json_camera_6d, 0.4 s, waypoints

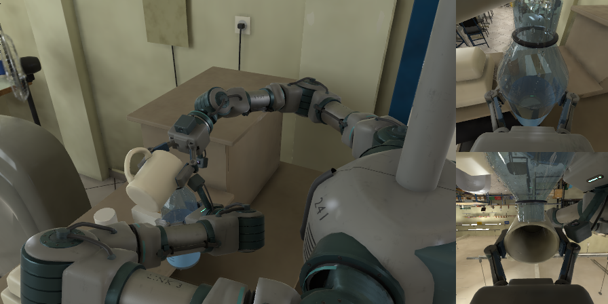R -130 44 726, -44 69 -57, 89 24 -40, 78. L -119 142 839, -70 -1 71, 66 -38 65, 76. Base. Camera 901, -1 -86 -51
{"right": {"position": [-0.130, 0.044, 0.726], "rotation": [0.140, 0.680, 0.720, 0.885, 0.239, -0.399], "gripper": 0.078}, "left": {"position": [-0.119, 0.142, 0.839], "rotation": [-0.268, -0.924, -0.272, 0.662, -0.381, 0.645], "gripper": 0.076}, "base": [0.000, 0.000, 0.000]}

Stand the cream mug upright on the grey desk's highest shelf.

{"right": {"position": [-0.131, 0.045, 0.723], "rotation": [0.182, 0.620, 0.763, 0.887, 0.232, -0.399], "gripper": 0.068}, "left": {"position": [-0.119, 0.140, 0.837], "rotation": [-0.271, -0.921, -0.281, 0.661, -0.390, 0.641], "gripper": 0.066}, "base": [0.000, 0.000, 0.000]}
